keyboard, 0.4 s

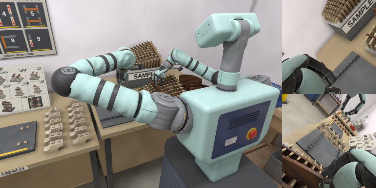R 125 516 973, -6 100 -3, -94 -7 -33, 2, tips 13 31 105, 19 44 106, 3 46 105. L -83 437 813, 0 100 1, 40 1 -92, 12, tips 13 -27 105, 18 -51 105, 3 -52 105. Base. Camera 658, 2 52 85, 100 -4 0

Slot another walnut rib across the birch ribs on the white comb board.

R> f7 x2
